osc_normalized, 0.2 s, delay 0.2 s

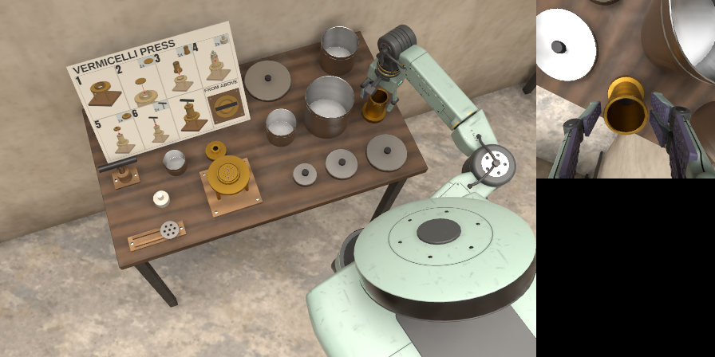R 629 -356 82, 0 0 -100, 95 30 0, 68. Base. Camera 83 326 1419, 34 -20 -92, -51 -86 0

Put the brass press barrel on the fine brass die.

[0.000, 0.000, 0.000, 0.000, 0.000, 0.000, 0.32, 0.000, 0.000, 0.000]
